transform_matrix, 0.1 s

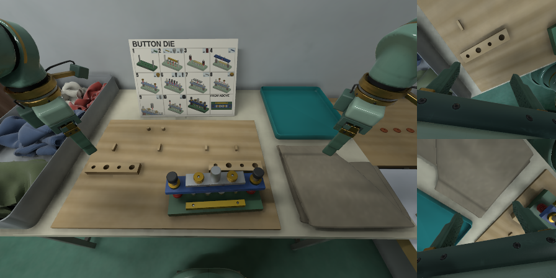R 431 -312 194, 0 0 -100, -77 64 0, 90. L 431 312 194, 0 0 -100, -67 -74 0, 90. Base. Head 0 50. Camera 172 0 499, 64 0 -77, 0 -100 0
right matrix: -0.642 -0.766 -0.002 0.431 -0.766 0.642 0.000 -0.312 0.001 0.001 -1.000 0.194; gripper: 0.090
left matrix: 0.743 -0.669 0.001 0.431 -0.669 -0.743 -0.002 0.312 0.002 0.001 -1.000 0.194; gripper: 0.090
base: 0.000 0.000 0.000
head: -0.002 0.874

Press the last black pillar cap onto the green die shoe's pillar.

done
